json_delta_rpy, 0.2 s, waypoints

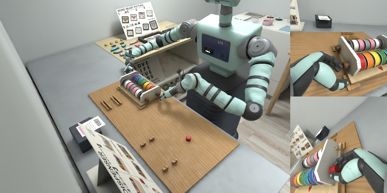R 482 -335 47, -2 99 -16, 93 -4 -38, 14, tips 14 27 104, 20 54 105, 6 53 105. L 462 -47 50, -17 -74 -65, -97 0 26, 29, tips 13 -18 104, 20 -60 106, 5 -61 106. Base. Camera 1019 589 704, -44 -65 -62, -80 59 -6

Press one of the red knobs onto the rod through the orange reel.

{"right": {"position": {"x": 0.1, "y": -1.9, "z": 0.1}, "grip": 0.00, "thumb": {"thumb_x": 2.1, "thumb_y": 15.1, "thumb_z": -5.1}, "index": {"index_x": -2.0, "index_y": -10.2, "index_z": -3.1}, "middle": {"middle_x": 0.0, "middle_y": -5.2, "middle_z": -1.9}}, "left": {"position": {"x": -0.1, "y": 2.1, "z": -0.6}, "grip": 0.37, "thumb": {"thumb_x": 0.1, "thumb_y": 0.3, "thumb_z": 0.0}, "index": {"index_x": 0.1, "index_y": -0.2, "index_z": 0.1}, "middle": {"middle_x": -0.1, "middle_y": -0.1, "middle_z": 0.3}}, "base": {"forward": -0.1, "left": 0.0, "turn_left": 0.0}}
